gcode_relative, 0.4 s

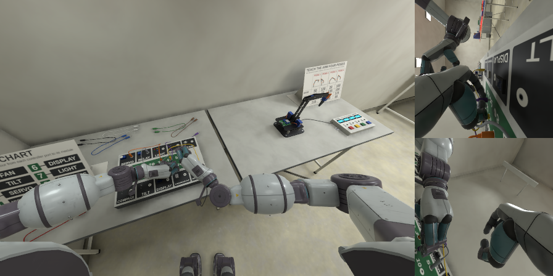R 499 105 190, 87 35 -34, 11 54 84, 5, tips 24 40 133, 27 77 136, 9 54 93. L 505 191 62, 77 -28 -57, 20 96 -20, 0, tips 20 -44 133, 29 -68 136, 9 -56 79. Base. Head 0 51. Camera 134 -1 740, 63 0 -78, 0 -100 0

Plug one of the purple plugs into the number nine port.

T2 G91 G1 X1.0 Y-0.7 Z-8.9
T2 M100 (thumb) 0.2 -0.9 -0.5
